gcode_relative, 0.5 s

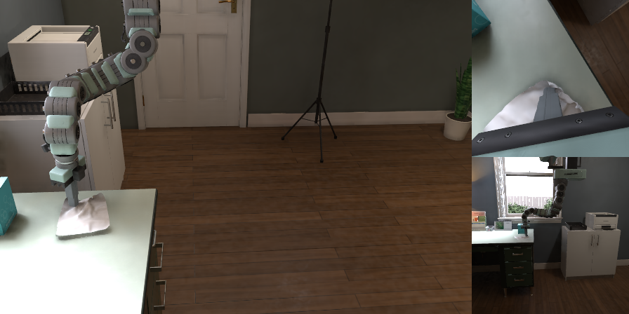R 520 -199 771, -7 -5 -100, -94 33 5, 0. Base. Camera 1656 231 1565, -87 6 -49, 5 100 2

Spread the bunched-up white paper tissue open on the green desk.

G91 G1 X2.7 Y1.7 Z3.2 A2.9 B2.8 C39.7 S0.0
